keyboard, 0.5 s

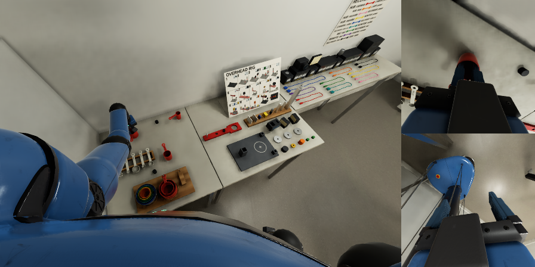R 230 754 -23, 0 100 0, 98 0 -21, 94. L -429 849 548, -6 100 8, 79 0 62, 20. Base. Head 12 58. Camera 898, 0 85 53, 100 0 0

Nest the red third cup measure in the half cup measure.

L> d1 r16 s1 z10
